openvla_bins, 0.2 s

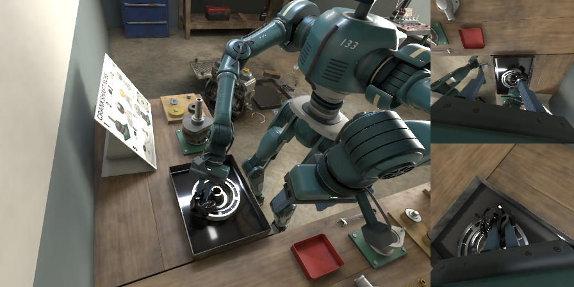R -43 171 719, -27 94 22, -93 -32 19, 12. L 159 115 430, -12 54 83, -99 -2 -13, 76. Base. Camera 699, 11 -71 -70

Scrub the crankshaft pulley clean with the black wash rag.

160 140 120 128 128 128 18 128 128 128 128 128 128 175 128 128 128
